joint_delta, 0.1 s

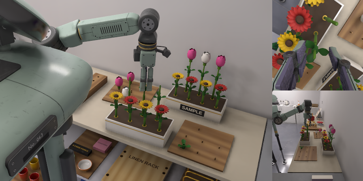R joints -34 109 69 105 66 104 -13, 631 -168 209, 0 0 -100, 90 44 0, 44. Torso joints 603. Base. Camera -278 -447 799, 79 27 -55, 35 -94 4

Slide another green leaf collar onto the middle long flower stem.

R495487513518513485495496 B500500500
